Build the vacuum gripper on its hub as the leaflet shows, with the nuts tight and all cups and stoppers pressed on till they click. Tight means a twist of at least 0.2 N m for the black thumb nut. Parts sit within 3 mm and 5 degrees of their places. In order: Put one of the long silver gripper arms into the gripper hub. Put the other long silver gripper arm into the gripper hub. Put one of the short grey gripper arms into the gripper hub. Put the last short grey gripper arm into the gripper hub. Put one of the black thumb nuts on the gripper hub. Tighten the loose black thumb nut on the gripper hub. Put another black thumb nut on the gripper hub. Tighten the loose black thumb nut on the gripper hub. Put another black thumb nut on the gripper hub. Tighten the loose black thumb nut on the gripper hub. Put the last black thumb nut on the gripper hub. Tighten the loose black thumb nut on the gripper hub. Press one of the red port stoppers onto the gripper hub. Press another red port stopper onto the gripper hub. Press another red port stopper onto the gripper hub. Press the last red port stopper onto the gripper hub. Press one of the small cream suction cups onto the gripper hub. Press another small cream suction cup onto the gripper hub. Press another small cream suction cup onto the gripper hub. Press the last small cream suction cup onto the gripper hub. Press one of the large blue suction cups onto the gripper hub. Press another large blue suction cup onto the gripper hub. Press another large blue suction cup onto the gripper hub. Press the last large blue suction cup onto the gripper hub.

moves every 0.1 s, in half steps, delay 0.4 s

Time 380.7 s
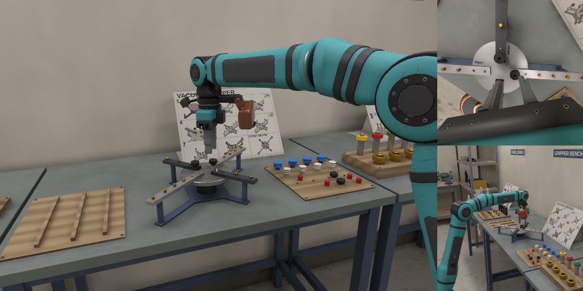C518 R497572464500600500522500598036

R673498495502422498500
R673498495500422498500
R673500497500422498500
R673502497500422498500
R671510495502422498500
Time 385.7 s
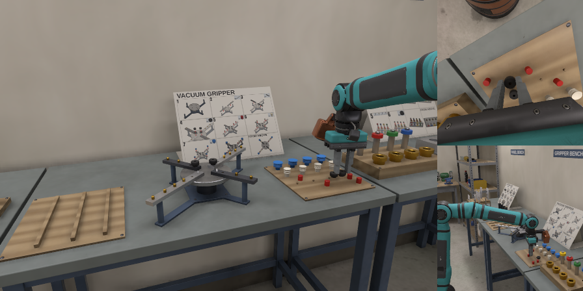C518 R596593464499600499400499493025

R415462489500406500500
R393464487500396500500
R379468484500392500500
R373470484500390502500
R369474484500390502500
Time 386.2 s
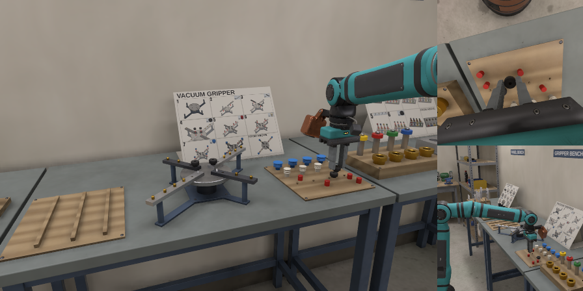C518 R591589464500600500405500470025

R369478484498388502500
R367478483498388502500
R369480484500388502500
R367480483500390502500
R369480482500390502500
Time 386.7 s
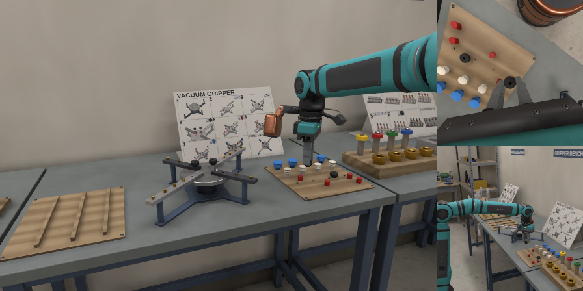C518 R565582460501600500459500409025

R367480483500390502500
R369480484500388502500
R369480484500388500500
R369480484500388500500
R367482483498390500500
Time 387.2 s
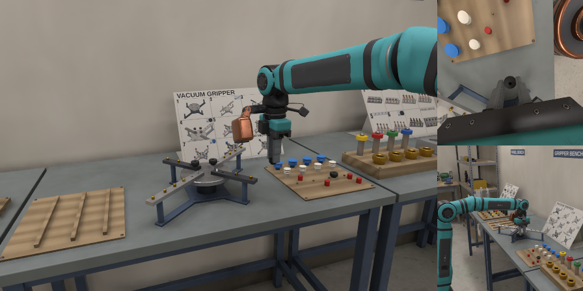C518 R538578457501600500536500407025

R369482484498390500500
R373482484498390502500
R379482484500390502500
R393486485500396502500
R411490488500406502500
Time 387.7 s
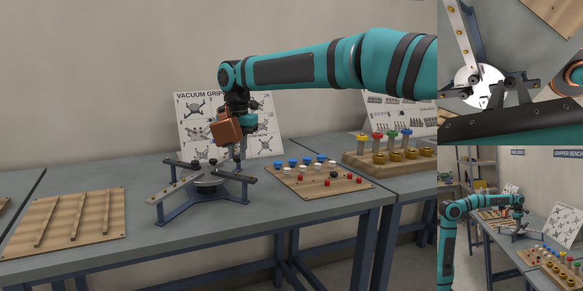C518 R511575453501600500592499461025

R436500492500426500500
R464506496500448500500
R484508497500470500500
R496502498
hold
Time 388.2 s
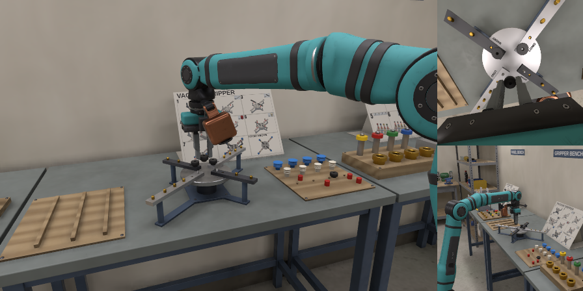C518 R489573451500600500596500528025

hold
hold
hold
hold
R506496498
hold
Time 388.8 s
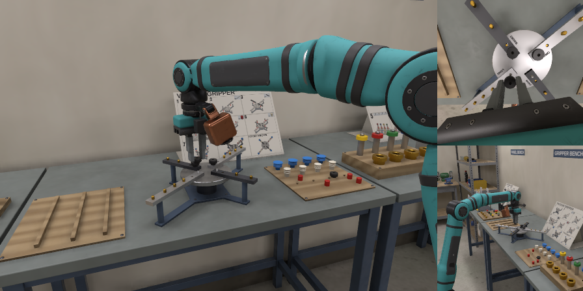C518 R484574450500600500587500550024

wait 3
R502510500
R502524498
R502530498
R502528498
R502520498
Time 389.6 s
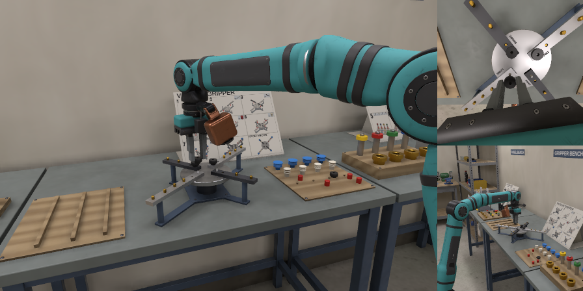C518 R485574450500600500587500550024

R502516500
R502512500
R504510498
hold
hold
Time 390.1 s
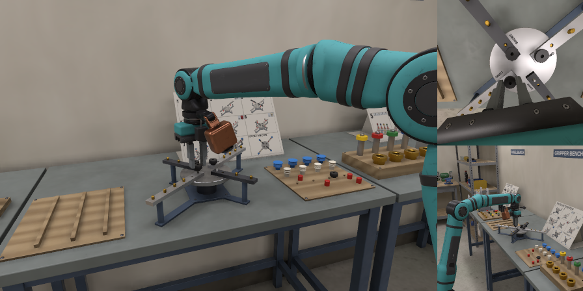C518 R485579450500600500587500550024

hold
R504504498500544500500
R504504498500588500500
R504504498500624500500
R504504498500636500500
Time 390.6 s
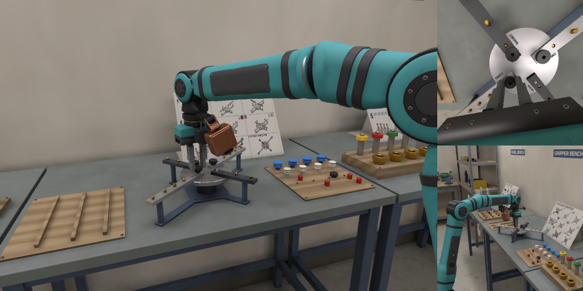C518 R485581450500600500587500550024

R502504498500640500500
R502502498500640502500
R502502498500640502500
R502502498500640502500
R502502500500642502500
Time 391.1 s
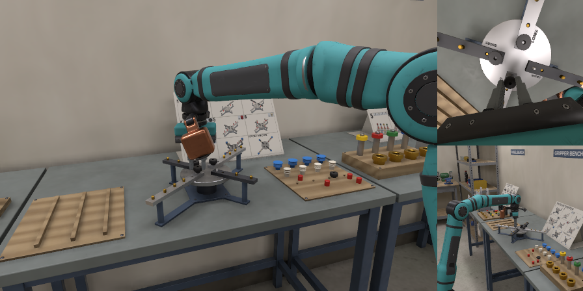C518 R485581450500600501599500485023

R502502500500646502500
R502502500500648500500
R502502500500648500500
R502502500502648500500
R502502500502648500500
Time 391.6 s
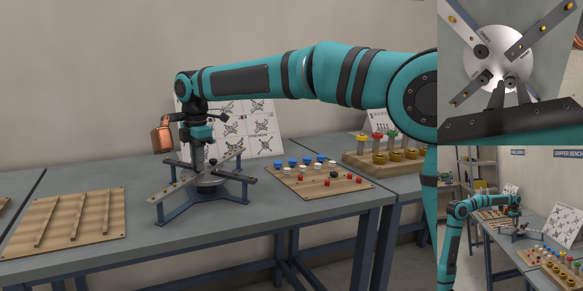C518 R485581450500600500541500409023

R502502500502648500500
R502502500502648500500
R502502500502648500500
R504502500502648500500
R504502500502646498500
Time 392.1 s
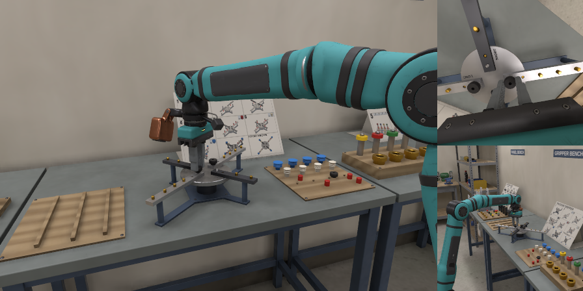C518 R485581450500600499441500419023

R504502500500644498500
R504502500500644498500
R504502500500646498500
R504502500500646498500
R504502500500644498500
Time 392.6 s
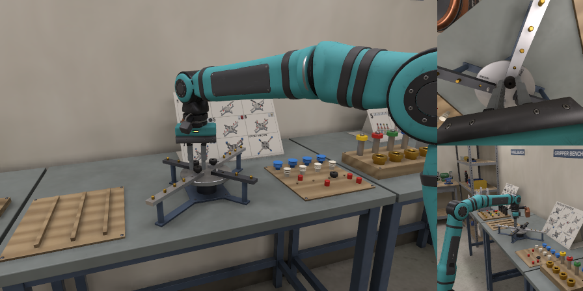C518 R485581450500600500400500510023

R504502500500642498500
R504502500500642500500
R504502500500642500500
R504502500500642500500
R504502500498628500500
